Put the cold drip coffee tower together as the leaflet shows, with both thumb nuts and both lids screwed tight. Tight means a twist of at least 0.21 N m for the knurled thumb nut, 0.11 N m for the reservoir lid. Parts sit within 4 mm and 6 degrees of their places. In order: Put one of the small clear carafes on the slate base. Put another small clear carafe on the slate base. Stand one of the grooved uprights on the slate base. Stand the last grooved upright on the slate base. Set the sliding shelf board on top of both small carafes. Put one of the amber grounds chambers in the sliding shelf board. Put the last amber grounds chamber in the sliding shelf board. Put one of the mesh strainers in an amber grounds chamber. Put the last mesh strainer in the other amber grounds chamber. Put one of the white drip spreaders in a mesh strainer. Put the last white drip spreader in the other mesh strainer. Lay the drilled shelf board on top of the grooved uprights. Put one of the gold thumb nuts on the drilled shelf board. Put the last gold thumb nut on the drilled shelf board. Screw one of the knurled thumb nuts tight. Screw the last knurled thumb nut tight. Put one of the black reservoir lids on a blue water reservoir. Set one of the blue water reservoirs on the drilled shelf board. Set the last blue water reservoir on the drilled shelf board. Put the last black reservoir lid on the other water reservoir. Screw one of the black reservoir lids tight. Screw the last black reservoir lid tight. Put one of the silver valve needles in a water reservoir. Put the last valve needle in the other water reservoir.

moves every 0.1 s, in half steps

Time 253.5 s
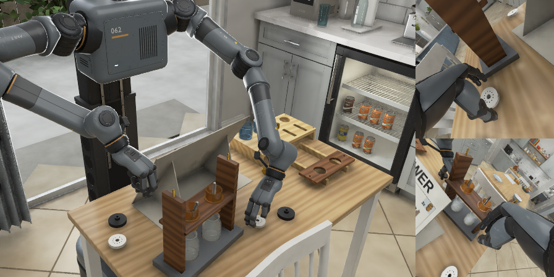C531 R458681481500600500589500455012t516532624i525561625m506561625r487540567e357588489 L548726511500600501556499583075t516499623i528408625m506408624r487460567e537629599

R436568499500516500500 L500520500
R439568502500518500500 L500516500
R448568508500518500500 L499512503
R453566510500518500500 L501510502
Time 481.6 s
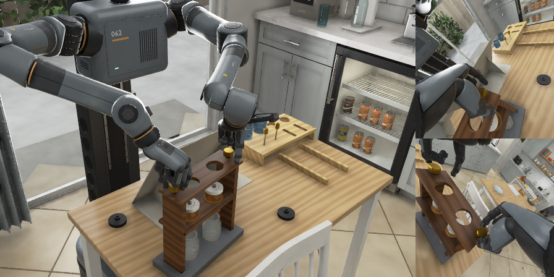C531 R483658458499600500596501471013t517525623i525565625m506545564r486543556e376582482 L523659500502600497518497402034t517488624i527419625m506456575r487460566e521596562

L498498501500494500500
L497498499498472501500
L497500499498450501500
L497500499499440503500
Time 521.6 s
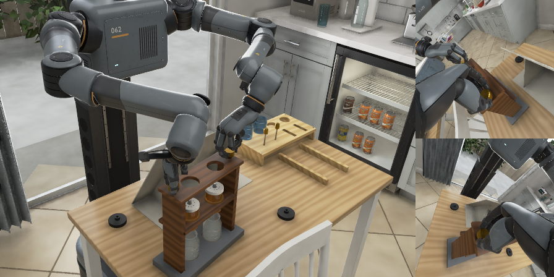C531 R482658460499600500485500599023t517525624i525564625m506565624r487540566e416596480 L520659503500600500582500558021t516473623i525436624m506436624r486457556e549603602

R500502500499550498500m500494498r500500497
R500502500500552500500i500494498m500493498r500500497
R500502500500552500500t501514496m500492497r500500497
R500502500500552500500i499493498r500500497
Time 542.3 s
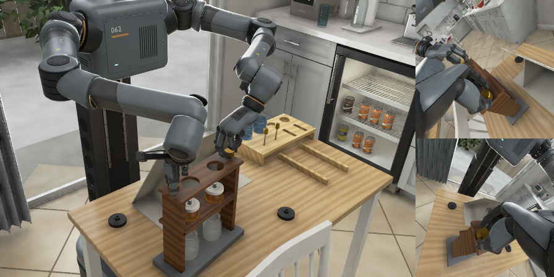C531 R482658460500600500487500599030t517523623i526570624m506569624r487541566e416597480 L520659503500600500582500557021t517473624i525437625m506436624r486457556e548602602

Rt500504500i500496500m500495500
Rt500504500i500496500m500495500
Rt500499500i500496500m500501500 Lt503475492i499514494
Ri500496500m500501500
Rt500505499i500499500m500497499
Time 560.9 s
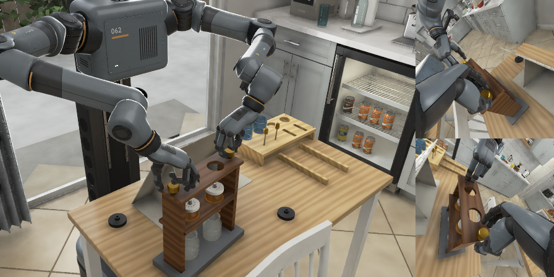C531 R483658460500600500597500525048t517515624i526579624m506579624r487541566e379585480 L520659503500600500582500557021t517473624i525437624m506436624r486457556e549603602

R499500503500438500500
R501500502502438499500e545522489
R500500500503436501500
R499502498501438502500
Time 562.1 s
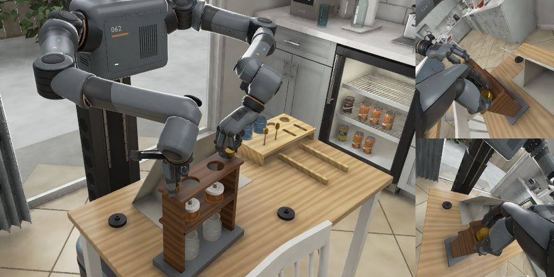C531 R482658460500600501492499600048t517515624i526579624m506579624r487541566e413596480 L520659503500600500582500557021t517473624i525437624m506436624r486457556e548602602

R499500498499474503500
hold
hold
Rt500502500i500498500m500498500
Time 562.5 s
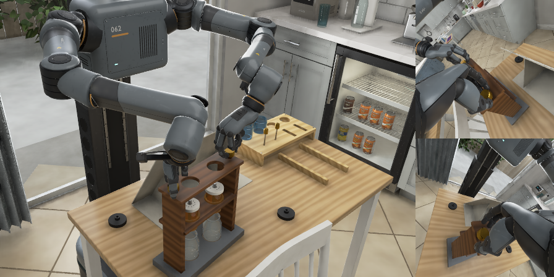C531 R482658460499600500486500599048t517515624i526579624m506579624r487541566e417596480 L520659503500600500582500557021t517474624i525437624m506436624r486457556e548602602

Rt500505500i500495500m500495500
hold
Rt500505500i500496500m500495500
Rt500504500i500496500m500495500
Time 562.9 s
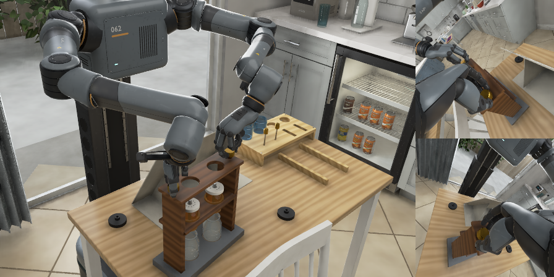C531 R482658460499600500486500599037t517520624i526574624m506573624r487541566e417596480 L520659503500600500582500557021t517473624i525437624m506436624r486457556e548602602

Rt500504500i500496500m500495500
Rt500504500i500496500m500495500
Rt500504500i500496500m500495500
Rt500505500i500496500m500495500
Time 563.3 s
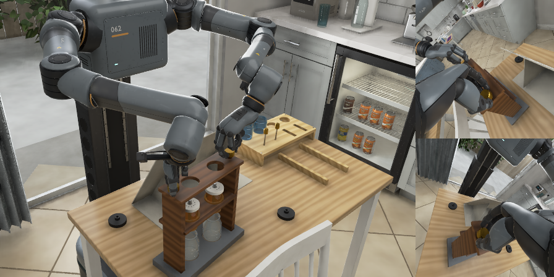C531 R482658460499600500486500599027t517524624i525568624m506567625r487541566e417596480 L520659503500600500582500557021t517473624i525437624m506436624r486457556e548602602

Rt500505500i500496500m500495500
R501500502500502500500t499500500i500496500m500500499
R501500502500518500500i500496500m500501499
R500500500500538500500t500505499i500500499m500498499e465494491
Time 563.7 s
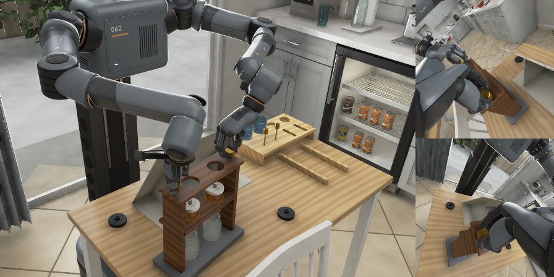C531 R482658460499600500496500600025t516524624i525565625m506567624r487541566e415596480 L520659503500600500582500557021t517473624i525437624m506436624r486457556e548602602

R500500500500548500500t501512497i500498499m500494499r500500498
R500500500499550498500t502516496i500497499m500492498r500500497
R500498500501552497500i500495499
R500498500502552499500t502514497i500494499r500500497
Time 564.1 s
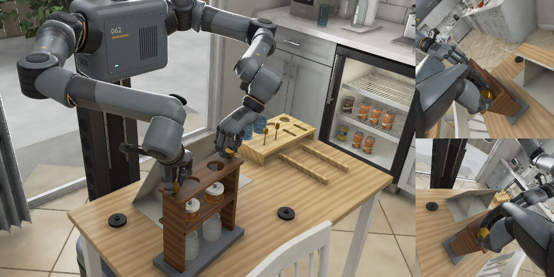C531 R482659460499600500533500594022t516527623i525566624m506566625r487541564e405595478 L520659503500600500582500557021t517473624i525437624m506436624r486457556e549603602

R501498502500550500500t502515496m500491497r500500497e450486496
R501498502500548500500t502516496i499493498
R501498502500550500500r500500497
R502498499499550498500
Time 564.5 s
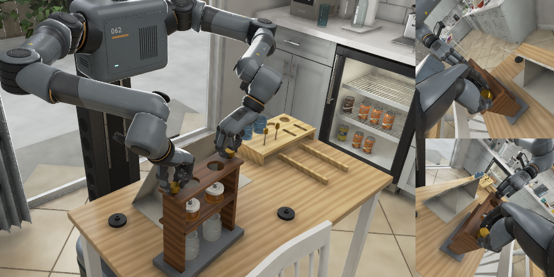C531 R482659460499600501565500576022t516527624i525565624m506566625r487541560e394593478 L520659503500600500582500557021t517474624i525437624m506436624r486457556e549603602

R500498500499550498500r500501497
R500498500500550500500e459478504
R501498502500550500500
R500498500500550500500t503516496m500491497r500501499
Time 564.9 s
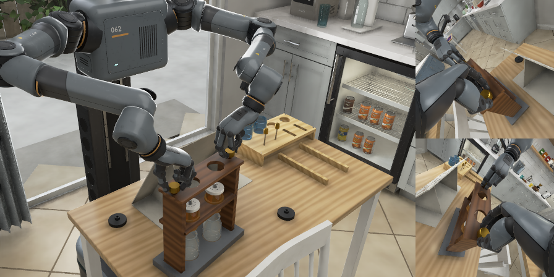C531 R483659460499600501589500546022t516527624i525565624m506566625r487542558e385589479 L520659503500600500582500557021t517474624i525437624m506436624r486457556e548602602

R500500500500550500500
R500500500498550501500
R500500500498550501500
R502498499500550500500
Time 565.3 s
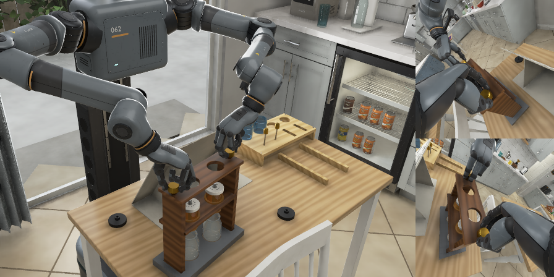C531 R483659460499600500599501511022t518527624i525565624m506565625r487542557e378585480 L520659503500600500582500557021t517473624i525437624m506436624r486457556e548602602

R502498499500550500500e486480507
R502498499499550498500
R500498500499550498500
R502498499500550500500
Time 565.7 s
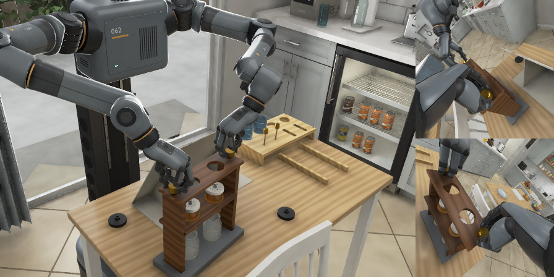C531 R483658460499600501597501474022t518527624i525565624m506565625r487542557e375583481 L520659503500600500582500557021t517473624i525437624m506436624r486457556e549603602

R502500499500552500500
R502500499500552500500
R502498499500552500500
R501498497500550500500
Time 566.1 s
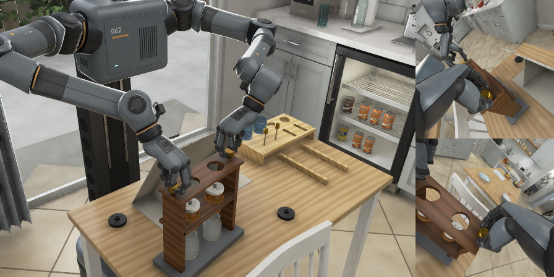C531 R483658460500600501580501440022t518527624i525565624m506565625r487542557e376586481 L520659503500600500582500557021t517473624i525437624m506436624r486457556e549603602

R501498497500550500500
R502498499500550500500
R500500500498550501500
R500500500498552501500e533506491
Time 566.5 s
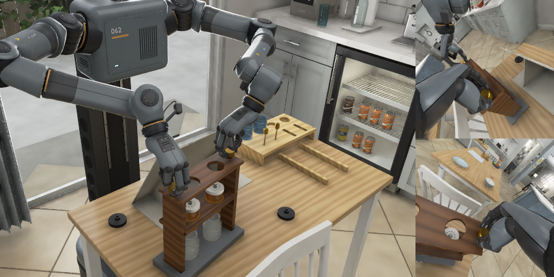C531 R484659459500600501552501415022t518527624i525565624m506565625r487542557e380589480 L520659503500600500582500557021t517473624i525437624m506436624r486457556e549603602

R499498498500550500500
R501498497500550500500t500517496i500494499r500501499
R500498500500550500500
R500498500500550500500
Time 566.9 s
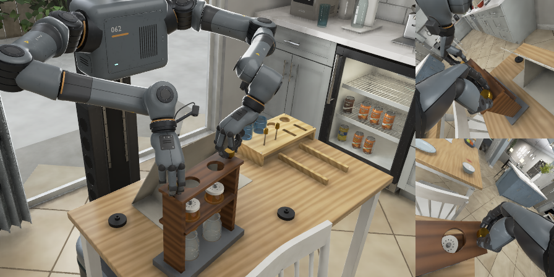C531 R484658459501600501517501401022t517526624i525565624m506565625r486543556e388591478 L520659503500600500582500557021t517473624i525437624m506436624r486457556e548602602

R499500498501550502500
R497500499501550502500e545506497
R497500499499550503500
R499498498499548503500
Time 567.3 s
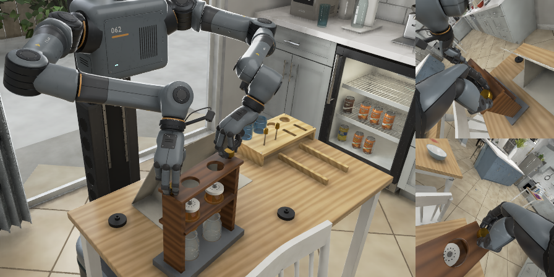C531 R483658459500600500480500402022t516526624i525564624m506565625r486543556e397594478 L520659503500600500582500557020t517473624i525437624m506436624r486457556e548603602

R499498498500532500500
hold
hold
Rt502514497i500496499m500493497
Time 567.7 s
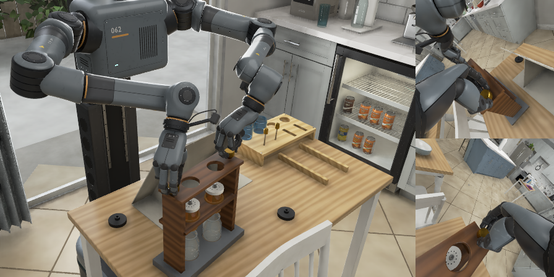C531 R483658459501600500470501404022t516526624i525564624m506565625r486543556e400595478 L520659503500600500582500557020t517473624i525437624m506436624r486457556e548603602

Rt501505499i500499500m500497499
Rt500499500i500501500m500501500
Rt500499500i500501500
Rt500499500i500502500m500502500
Rt500499500i500503500m500503500
Rt500496499i501505500m500505500r500499501 Li500512496m500515493
Rt500491499i501510500m500510500r500499505
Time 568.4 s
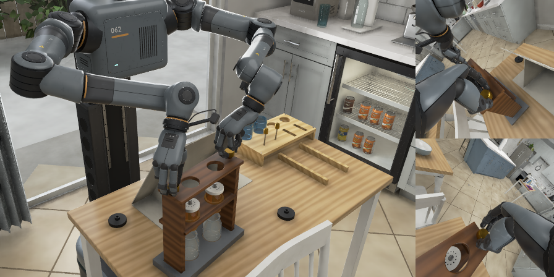C531 R483658459501600500471501404030t516522624i525568625m506569625r486543556e400595478 L520659503500600500582500557021t517473624i525437624m506436624r486457556e548603602

Rt500491499i501510500m500510500r500499505
Rt500494500i501508500r500499505
Rt500499500r500499505
Rr500499504
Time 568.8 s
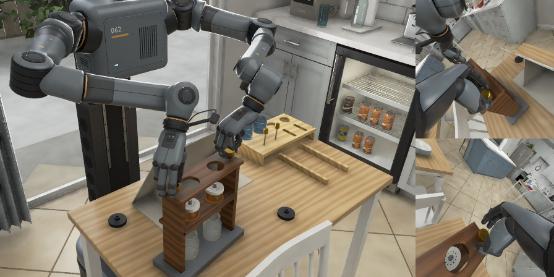C531 R483658459501600500471501404048t516514624i526579625m506579625r487541563e400595478 L520659503500600500582500557020t517474624i525437624m506436624r486457556e548603602

Rr500499504
R501500502500490500500
R501500502500478500500
R500500500500460500500
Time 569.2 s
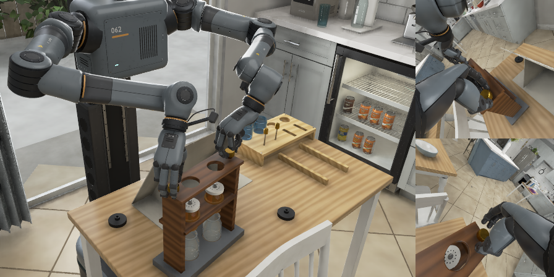C531 R483658459501600500478500402048t516515624i526579625m506579625r487540567e398594478 L520659503500600500582500557020t517474624i525437624m506436624r486457556e548603602

R501502502500446500500
R499500503500440500500e449480501
R499500503500438500500
R500498500500438500500
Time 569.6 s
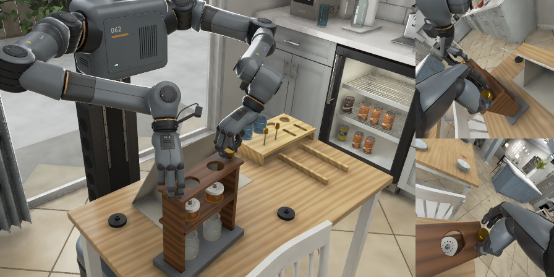C531 R483658459500600500521500402048t516515624i526579625m506579625r487540567e388591478 L520659503500600500582500557021t517474624i525437624m506436624r486457556e548603602

R500500500502438499500
R501498502501438497500
R501500502501438497500
R501498502502438499500e467480509
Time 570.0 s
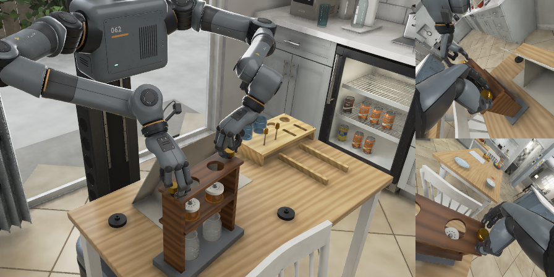C531 R483658460500600501562501422048t516515624i526579625m506579625r487540567e379589480 L520659503500600500582500557021t517474624i525437624m506436624r486457556e548603602

R501498502500438500500
R500498500499440498500
R500500500501440497500
R500498500502440499500
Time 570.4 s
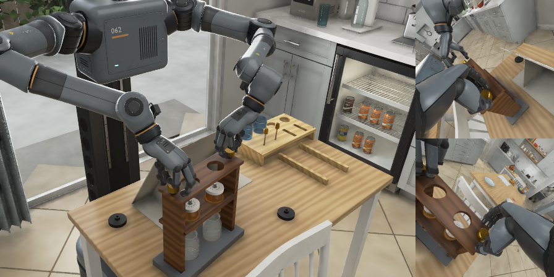C531 R483658460500600501591501458048t516515624i526579625m506579625r487540567e375585481 L520659503500600500582500557020t517474624i525437624m506436624r486457556e549603602

R498498501500438500500
R497500499500438500500
R500502500500438500500
R501500502500438500500
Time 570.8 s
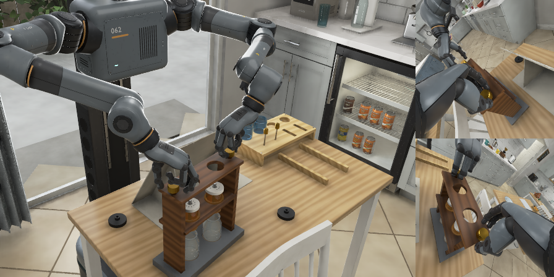C531 R483658460500600500600500502048t516515624i526579625m506579625r487540567e377583481 L520659503500600500582500557020t517474624i525437624m506436624r486457556e549603602

R499500503501436502500
R498498501502436499500e537520489
R501500502502438499500
R501500502500438500500
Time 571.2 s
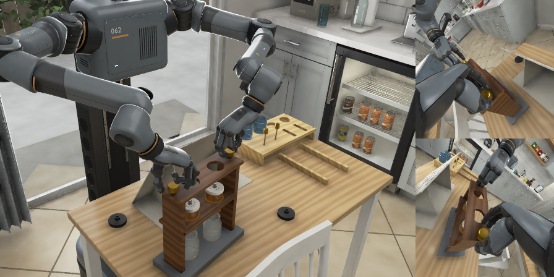C531 R483658460500600501588500547048t516515624i526579625m506579625r487540567e384587479 L520659503500600500582500557020t517474624i525437624m506436624r486457556e549603602

R498502501501436502500
R498500501501436502500
R498500501500438500500e558516497
R498500501500438500500
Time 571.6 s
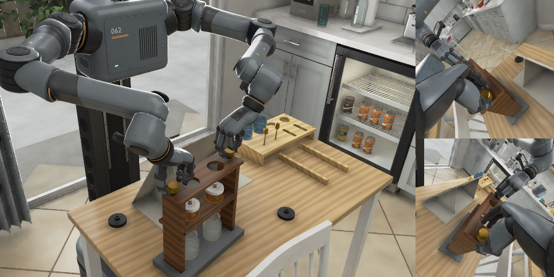C531 R482658460500600501557499582048t516515624i526579625m506579625r487540567e395592478 L520659503500600500582500557020t517474624i525437624m506436624r486457556e549603602

R499500498499438503500
R499502498499440503500
R499500498498440501500e564504507
R497500499498438501500
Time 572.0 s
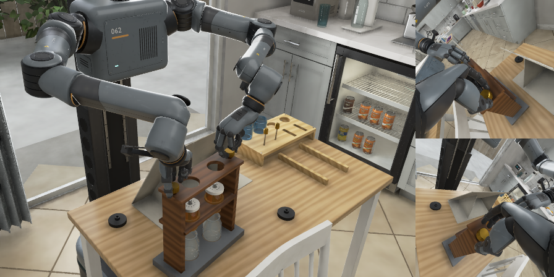C531 R482658460500600501515499599048t516515624i526579625m506579625r487540567e408595479 L520659503500600500582500557021t517474624i525437624m506436624r486457556e549603602

R499500498498440501500
R500502500499460503500
hold
hold
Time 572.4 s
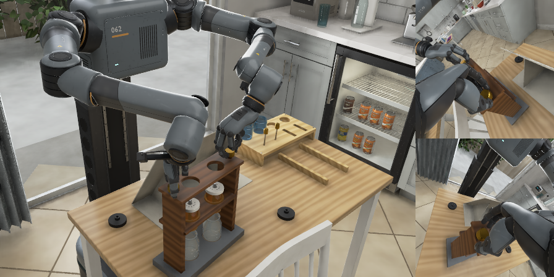C531 R482658460499600500486500599048t516515624i526579625m506579625r487540567e417595480 L520659503500600500582500557020t517474624i525437624m506436624r486457556e548602602

hold
hold
Rt500504500i500496500m500496500
Rt500505500i500495500m500495500
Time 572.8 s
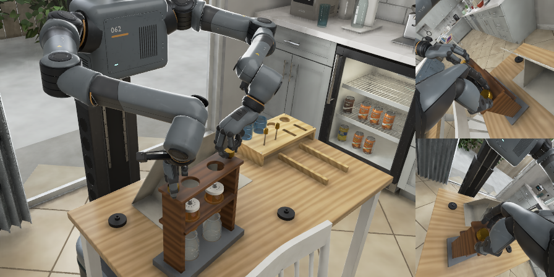C531 R482658460499600500486500599046t516515624i526578625m506578625r487540567e417595480 L520659503500600500582500557020t517474624i525437624m506436624r486457556e548602602

Ri500495500m500495500
Rt500504500i500495500m500495500
R500498500t500504500i500495500m500495500
Rt500504500i500495500m500494500
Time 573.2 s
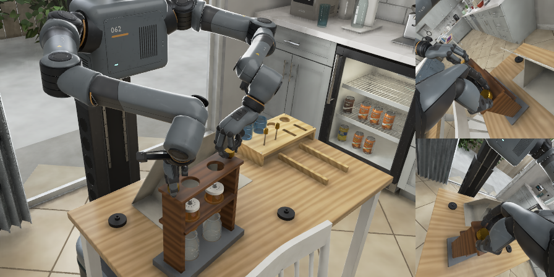C531 R482658460499600500486500599034t516521624i526572625m506571625r487540567e417595480 L520659503500600500582500557020t517474624i525437624m506436624r486457556e548602602

Rt500504500i500495500m500494500
Rt500504500i500495500m500494500
Rt500504500i500495500m500494500
Rt501500500i500495500m500499500
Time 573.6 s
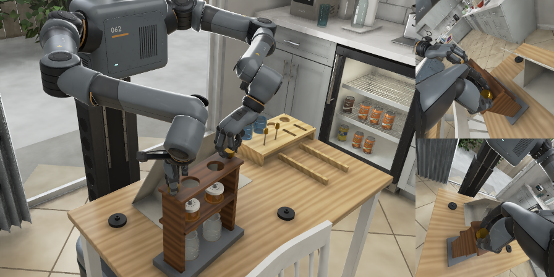C531 R482658460499600500486500599025t516524624i525566625m506565625r487540567e417595480 L520659503500600500582500557020t517474624i525437624m506436624r486457556e548602602

R500500500500506500500i500497500m500500499
R500502500500524500500t501507498i500498499m500496498r500500499
R501502502500542500500t501513497i500497498m500493497r500500497
R499502503500550500500t501514497i500496498e452492489
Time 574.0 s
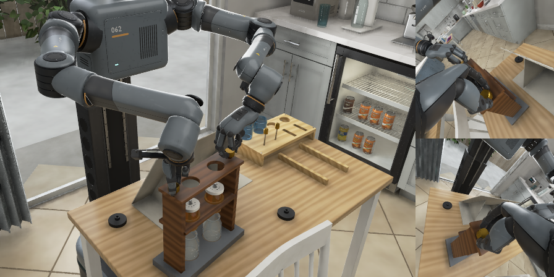C531 R482658460499600500503500600023t517525623i525564624m506565625r487540566e412595479 L520659503500600500582500557020t517474624i525437624m506436624r486457556e548602602

R500500500499550498500t501514497i500494499m500492498r500500497
R500498500501550497500t501515497r500500497
R502498499502550499500t502516496i499493498m500491497r500500497
R500500500500550500500r500500497
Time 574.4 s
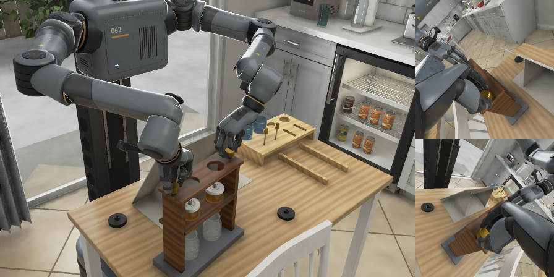C531 R482658460499600501540500592022t516526623i525564625m506565625r487540562e402594478 L520659503500600500582500557020t517474624i525437624m506436624r486457556e549603602

R501500502500550500500r500500497e451482498
R501500502500550500500
R501500502500550500500r500501498
R501500502500550500500
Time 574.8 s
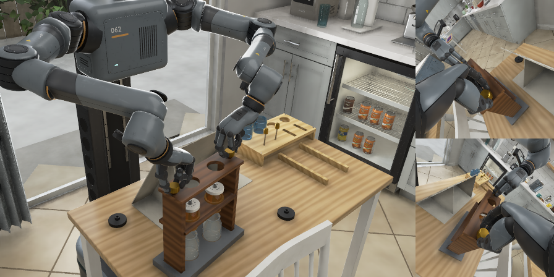C531 R482658460499600501571500571022t516526623i525564624m506564625r487541559e391590478 L520659503500600500582500557020t517474624i525437624m506436624r486457556e548603602

R500500500499550498500
R502500499499550498500r500501499
R502498499500550500500e467474508
R502500499500550500500
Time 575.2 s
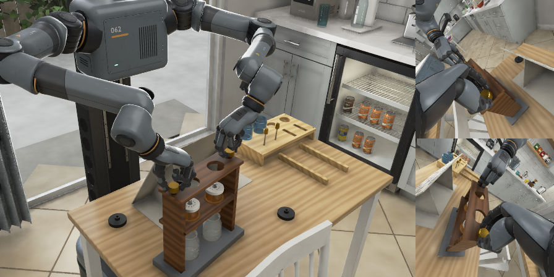C531 R483658460499600501592500540022t516526623i525564624m506564625r487542557e383586479 L520659503500600500582500557020t517474624i525437624m506436624r486457556e548602602

R500500500500550500500
R500500500500550500500
R499500498500550500500
R502500499500550500500
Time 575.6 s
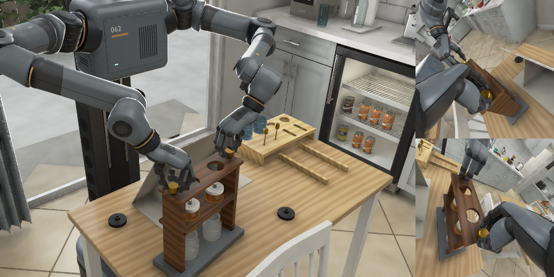C531 R483658460499600501600501504022t517526623i525564624m506564625r487542557e378582481 L520659503500600500582500557020t517474624i525437624m506436624r486457556e548602602

R502500499500552500500
R500500500500552500500
R500500500500550500500
R501500497500550500500e500508500
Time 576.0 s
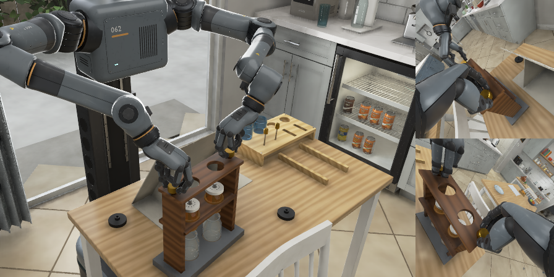C531 R483658460499600501594501466022t517526623i525564624m506564625r487542557e375582481 L520659503500600500582500557020t517474624i525437624m506436624r486457556e548602602

R501500497499552498500
R501500497500552500500
R501500497500550500500
R501500497498550501500
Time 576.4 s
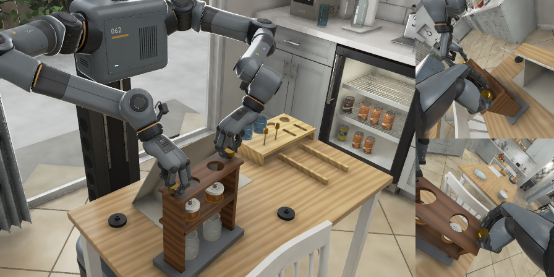C531 R483658460500600501575501434022t517526623i525564624m506564625r487542557e377585481 L520659503500600500582500557020t517473624i525437624m506436624r486457556e549603602

R500500500498550501500
R500500500500550500500
R499500498500550500500e533506492
R499500498500550500500
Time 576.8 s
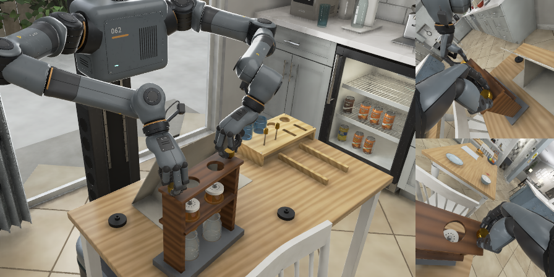C531 R483658459501600501546500411022t517526623i525564624m506564625r487542557e382587479 L520659503500600500582500557020t517473624i525437624m506436624r486457556e549603602

R499500498501552502500
R500500500501550502500
R500500500500550500500
R499500498500550500500
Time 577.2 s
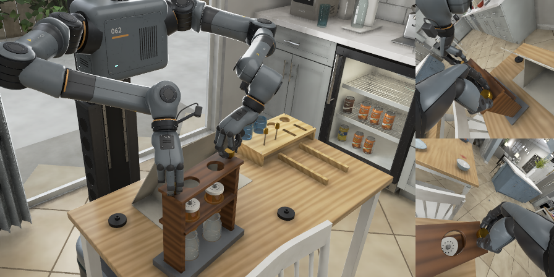C531 R483658459501600501509501400022t517526623i525564624m506564625r487542557e391590478 L520659503500600500582500557020t517474624i525437624m506436624r486457556e549603602

R499500498501550502500e546506499
R499500498499550503500
R500500500499542503500t500516496r500501499
R500500500500524500500
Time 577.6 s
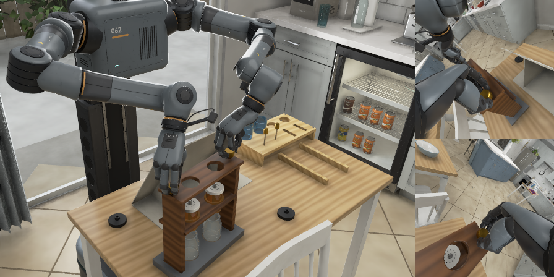C531 R483658459500600500474500404022t516526623i525564624m506564625r486542557e400592478 L520659503500600500582500557020t517473624i525437624m506436624r486457556e548603602

hold
hold
hold
Rt501511498i500496499m500494498
Rt500502500i500499500m500499500
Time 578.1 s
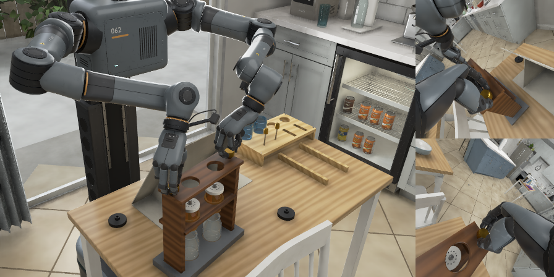C531 R483658459500600500471501404024t516524624i525564624m506565625r486543556e401592478 L520659503500600500582500557020t517473624i525437624m506436624r486457556e548603602

Rt500499500i500501500m500501500
Rt500499500i500502500m500502500
R500500500t500499500i500502500m500502500
Rt500498500i500503500m500503500
Rt500494499i501507500m500508499r500499502
Rt501489499i501512500m500512499r500499505
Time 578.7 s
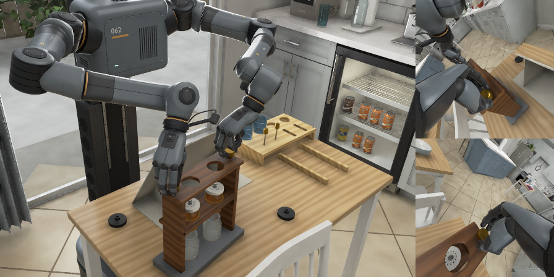C531 R483658459500600501471501404035t516519623i526570624m506571624r486543557e401592478 L520659503500600500582500557020t517474624i525437624m506436624r486457556e549603602

Rt501493500m500510500r500499505
Rr500499505
Rr500499505
Rt500501500i500501500r500499504
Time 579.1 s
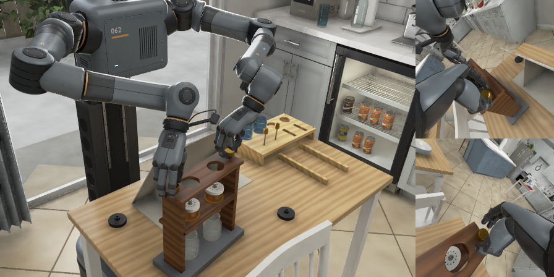C531 R483658459500600501471501404048t516514624i526578624m506579625r487541564e401592478 L520659503500600500582500557020t517474624i525437624m506436624r486457556e549603602

R500500500500496500500r500499503
R500500500500486500500
R500500500500474500500
R501498502500458500500
